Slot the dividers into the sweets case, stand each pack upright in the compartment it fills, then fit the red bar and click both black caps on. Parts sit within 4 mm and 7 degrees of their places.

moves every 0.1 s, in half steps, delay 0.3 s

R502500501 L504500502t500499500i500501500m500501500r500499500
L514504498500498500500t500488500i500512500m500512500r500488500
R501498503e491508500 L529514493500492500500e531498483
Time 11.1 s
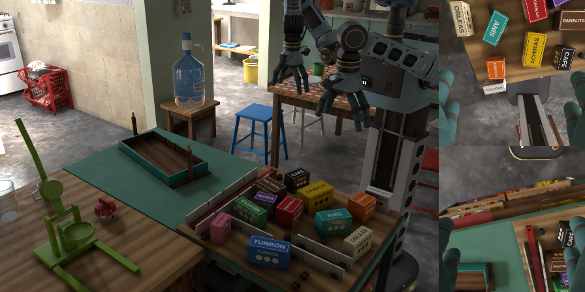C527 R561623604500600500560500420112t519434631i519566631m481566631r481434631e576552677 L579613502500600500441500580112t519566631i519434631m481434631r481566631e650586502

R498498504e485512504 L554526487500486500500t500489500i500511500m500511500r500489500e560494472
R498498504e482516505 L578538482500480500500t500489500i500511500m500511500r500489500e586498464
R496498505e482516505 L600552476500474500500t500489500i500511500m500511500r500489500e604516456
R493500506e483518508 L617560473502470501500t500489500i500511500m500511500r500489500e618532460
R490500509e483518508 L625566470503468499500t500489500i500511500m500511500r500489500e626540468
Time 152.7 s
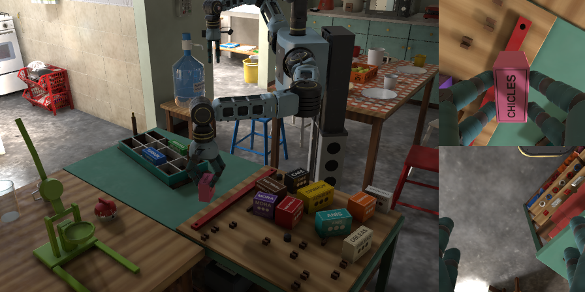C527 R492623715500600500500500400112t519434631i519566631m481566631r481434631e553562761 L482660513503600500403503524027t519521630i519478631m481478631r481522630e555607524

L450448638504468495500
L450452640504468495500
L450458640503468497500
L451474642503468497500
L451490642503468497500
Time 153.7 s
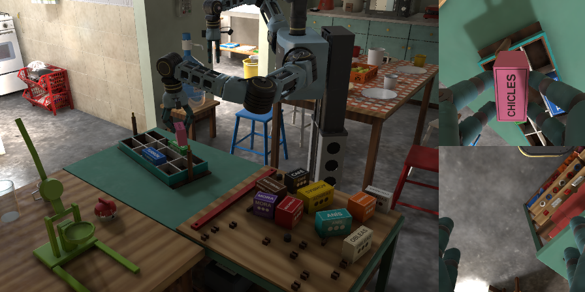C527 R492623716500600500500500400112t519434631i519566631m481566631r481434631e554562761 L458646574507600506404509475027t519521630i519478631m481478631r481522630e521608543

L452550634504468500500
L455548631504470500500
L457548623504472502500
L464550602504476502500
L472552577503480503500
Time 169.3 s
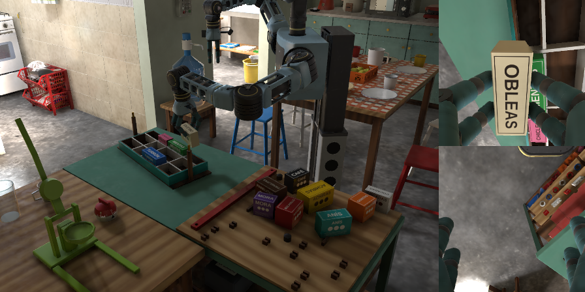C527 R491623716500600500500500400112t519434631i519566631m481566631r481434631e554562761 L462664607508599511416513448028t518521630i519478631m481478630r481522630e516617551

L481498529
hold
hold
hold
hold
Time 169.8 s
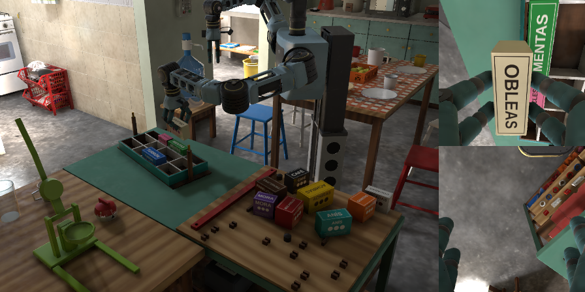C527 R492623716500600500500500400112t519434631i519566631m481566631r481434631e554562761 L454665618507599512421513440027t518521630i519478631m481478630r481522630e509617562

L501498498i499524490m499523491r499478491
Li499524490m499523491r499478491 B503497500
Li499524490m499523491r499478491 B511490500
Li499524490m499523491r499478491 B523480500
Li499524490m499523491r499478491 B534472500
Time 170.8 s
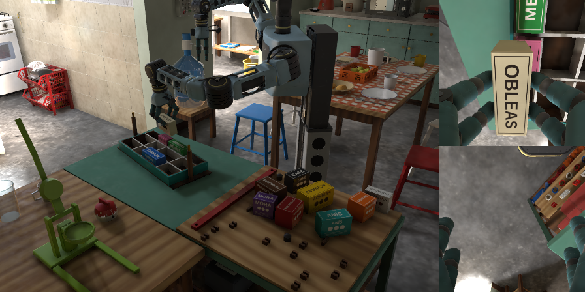C527 R473624732500600500499500400112t519434631i519566631m481566631r481434631e536562776 L436665633507599512421513440027t518522630i519478631m481478630r481522630e491617577

Li498524490m498523491r498478491 B511491500
Li498524490m498523491r498478491
Li498524490m498523491r498478491
Li498524490m498523491r498478491
Li498524490m498523491r498478491
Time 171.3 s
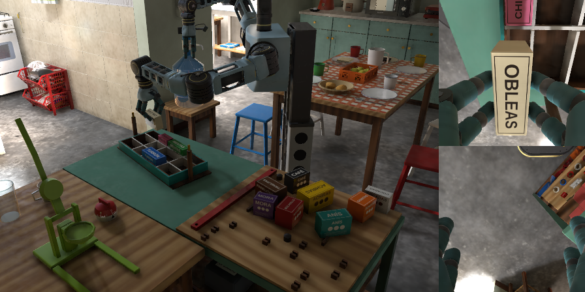C527 R463623741500600500499500400112t519434631i519566631m481566631r481434631e526562785 L426665643507599512421513440027t518521630i519478631m481478630r481522630e481617585

Li498524490m498523491r498478491
Li498524490m498523491r498478491
Li498524490m498523491r498478491
Li498524490m498523491r498478491
Lt501486495i498524490m498523491r498478491
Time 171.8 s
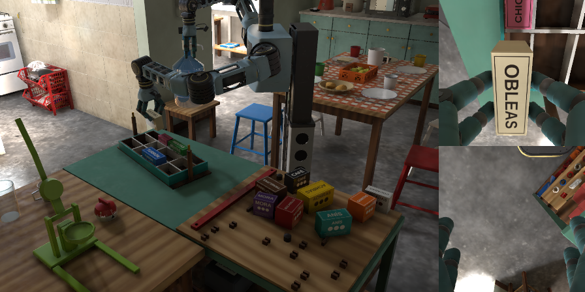C527 R463623741500600500499500400112t519434631i519566631m481566631r481434631e526562785 L426665643507599512421513440027t518521630i519478631m481478630r481522630e481617586

Li498524490m498523491r498478491
Li498524490m498523491r498478491
L503500499i498524490m498523491r498478491
L502524496i498524490m498523491r498478491
L500554496i498524490m498523491r498478491
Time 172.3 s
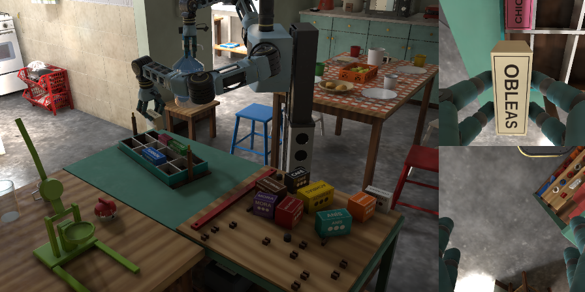C527 R463623740500600500499500400112t519434631i519566631m481566631r481434631e526562785 L426665642507599512421513440027t519521630i519478631m481478630r481522630e481617586

L498560495i498524490m498523491r498478491
L500544496i498524490m498523491r498478491
L501522494t500487496i498524490m498523491r498478491
L500508489i498524490m498523491r498478491
L502508490496500505500i498524490m498523491r498478491
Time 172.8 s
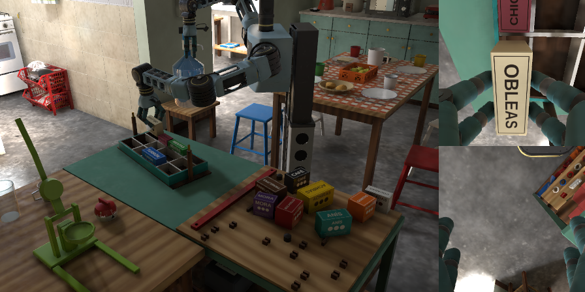C527 R463623740500600500499500400112t519434631i519566631m481566631r481434631e526562785 L425674642507599512421513440027t519521630i519478631m481478630r481522630e481621586

L505514498490500507500i498524490m498523491r498478491
L508524508483498510500i498524490m498523491r498478491
L510530513478498510500i498524490m498523491r498478491
L508532512483500508500i498524490m498523491r498478491
L506530507491500505500i498524490m498523491r498478491
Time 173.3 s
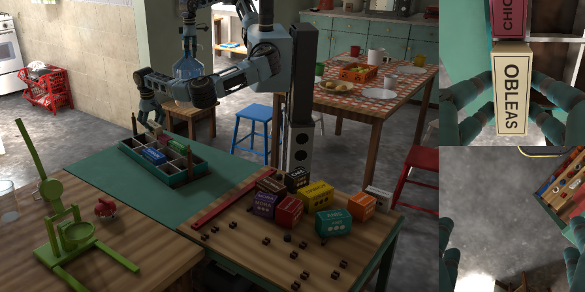C527 R464623740500600500499500400112t519434631i519566631m481566631r481434631e526562785 L426677641503600508421507439027t519521630i519478631m481478630r481522630e482622586

L504524502i498524490m498523491r498478491
L503520499i498524490m498523491r498478491
L503512499i498524490m498523491r498478491
Li498524490m498523491r498478491
Li498524490m498523491r498478491
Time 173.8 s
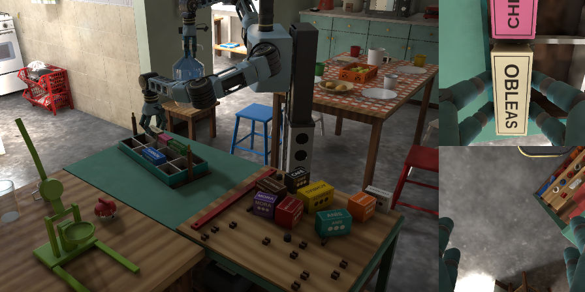C527 R464623740500600500499500400112t519434631i519566631m481566631r481434631e526562785 L426683642500600500421500438028t519522630i519478631m481478630r481522630e481623589

Li498524490m498523491r498478491
Li498524490m498523491r498478491
Lt500488496i499521492m498520493r499481493
Lt500495499i499509498m499508498r499492498
L502498501t500501500i500499500m500499500r500501500
Lt500503500i500497500m500497500r500503500
Lt500503500i500496500m500496500r500503500
L503484497
L506464492
L516450479500496500500t500502500i500498500m500498500r500502500
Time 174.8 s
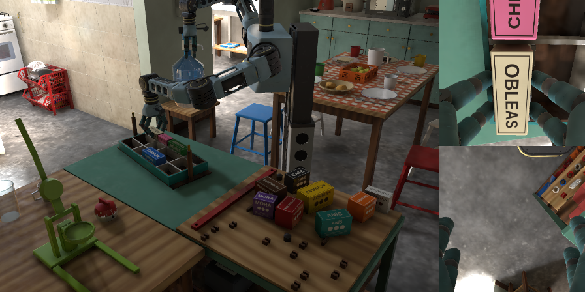C527 R463623740500600500499500400112t519434631i519566631m481566631r481434631e526562785 L426684643500600500421500438034t519525630i519474631m481474631r481525630e481624589

L527448459500494500500
L546454431498490499500t500502500r500502500
L561460407500484500500t499502500i500499500
L576464387501480498500t499501500
L584466379501480498500t500501501r500501501
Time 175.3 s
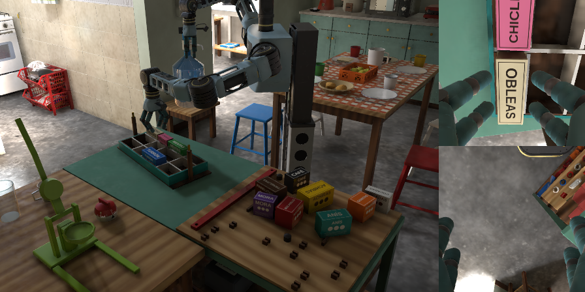C527 R464623740500600500499500400112t519434631i519566631m481566631r481434631e526562785 L430675637499600500423499436039t519527630i519472631m481472631r481527630e484620581

L589466377499480497500
L589466377499480497500
L591466378499478497500
L593466379500478496500
L594466380499478497500
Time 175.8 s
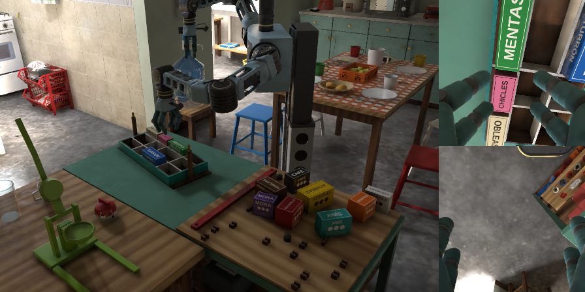C527 R464623740500600500499500400112t519434631i519566631m481566631r481434631e526562785 L448667611498600500434499425041t519529631i519472631m481472631r481528631e504615559

L594464380499478497500
L595466382499478497500
L597466383499478497500
L599478384499478497500e648452506
L602490383499478497500
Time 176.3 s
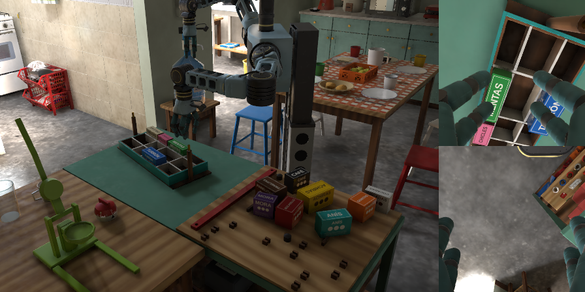C527 R464623740500600500499500400112t519434631i519566631m481566631r481434631e526562785 L468660585499600500447499415041t519529631i519472631m481472631r481528631e535604547

L605504386501478498500
L605510386501478498500
L606514387499478497500e606474547
L608514388498478499500
L609516391498478499500
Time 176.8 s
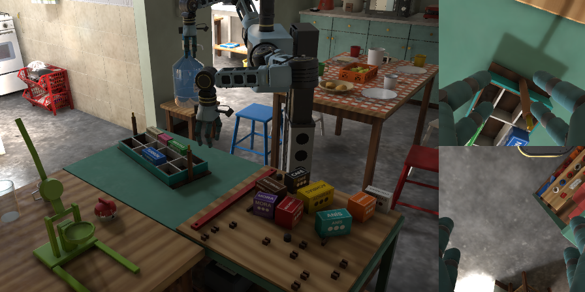C527 R464623740500600500499500400112t519434631i519566631m481566631r481434631e525562785 L490658560499600501462500408041t519529631i519472631m481472631r481528631e566594552

L608514393498478499500
L610514393499478497500e556492542
L612514394499478497500e544502535
L614516395498478499500e535506529
L616516396498478499500e529508524
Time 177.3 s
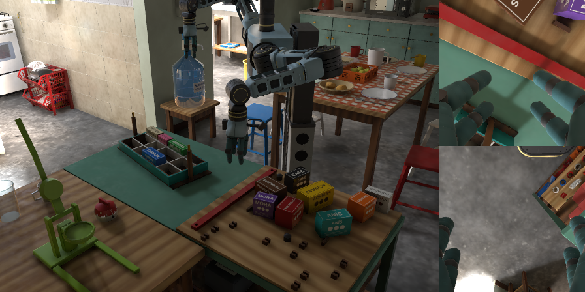C527 R464623740500600500499500400112t519434631i519566631m481566631r481434631e525562785 L514662536499600501478501403041t519529631i519472631m481472631r481528631e584590563

L615516398496478498500e518508514
L616516400496480498500e510512507
L616516400498478499500e503516499
L617514403498478499500e494520489
L618514406499478497500e488524484
